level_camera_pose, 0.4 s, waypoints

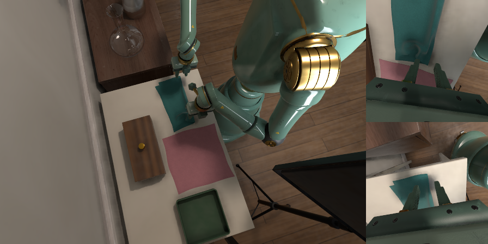R -4 864 497, -13 99 -4, 95 14 28, 36. L 57 863 285, -18 98 -5, 95 18 27, 36. Base. Camera 1738, 0 96 28, 100 0 0
R499716374487599496595514528036 L514716321482598495595518527036 B500500500

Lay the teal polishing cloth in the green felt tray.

R499715374487599496595514528036 L514715321483598495595518527036
